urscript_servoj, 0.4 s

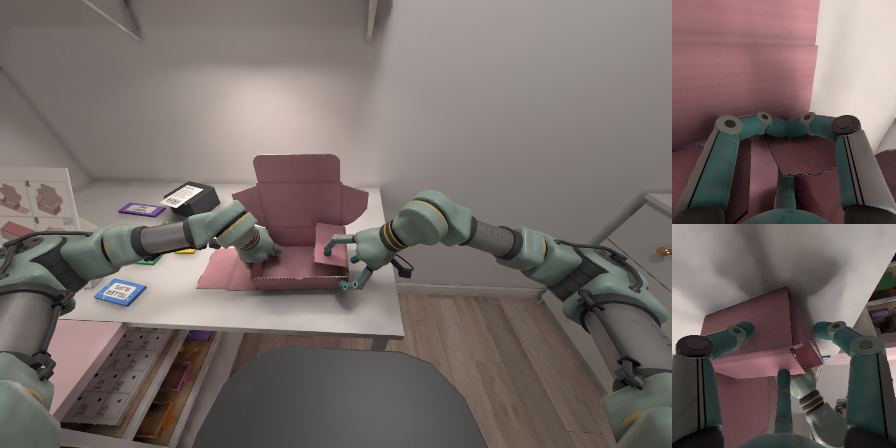R joints 70 35 -71 120 -127 78 109, 452 2 79, 16 60 -78, -68 64 36, 75, tips 0 -46 146, 39 23 147, -40 23 146. L joints 74 48 -83 119 -158 101 74, 528 226 16, 44 3 -90, 74 56 38, 0, tips 0 8 130, 5 -1 131, -11 -3 133. Torso joints 254. Base. Camera 109 4 517, 75 3 -67, 5 -100 0
servoj([1.2262, 0.6096, -1.2331, 2.0989, -2.2103, 1.3681, 1.9022]) # right
rq_move(120) # right
set_thumb([0.000, -0.046, 0.146]) # right
set_index([0.039, 0.023, 0.147]) # right
set_middle([-0.040, 0.023, 0.146]) # right
servoj([1.2983, 0.8440, -1.4494, 2.0755, -2.7577, 1.7584, 1.2968]) # left
rq_move(255) # left
set_thumb([0.000, 0.008, 0.130]) # left
set_index([0.005, -0.001, 0.131]) # left
set_middle([-0.011, -0.003, 0.133]) # left
set_torso([0.254])
set_base([0.000, 0.000, 0.0000])

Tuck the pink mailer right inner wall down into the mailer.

servoj([1.2316, 0.5919, -1.2455, 2.0908, -2.2241, 1.3785, 1.9114]) # right
set_middle([-0.039, 0.024, 0.146]) # right
servoj([1.2957, 0.8431, -1.4519, 2.0730, -2.7572, 1.7573, 1.2954]) # left
rq_move(240) # left
set_thumb([0.000, -0.005, 0.120]) # left
set_index([-0.014, 0.008, 0.112]) # left
set_middle([0.013, 0.008, 0.111]) # left
set_base([0.000, 0.000, -0.0002])
